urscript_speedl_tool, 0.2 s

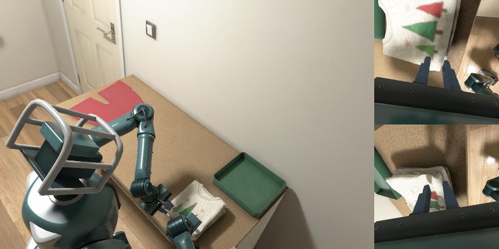R 104 1013 508, 28 87 40, -64 48 -60, 25. L 9 1012 599, 46 87 18, -64 46 -61, 26. Base. Camera 1097, 6 67 74, 100 -9 0

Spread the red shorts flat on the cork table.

speedl(in_tool([-0.010, -0.005, -0.086, -0.35, 0.01, 0.03]), a=5) # right
rq_move(196) # right
speedl(in_tool([0.017, 0.000, -0.085, -0.33, -0.02, -0.05]), a=5) # left
rq_move(196) # left
set_base([0.000, 0.000, 0.00])
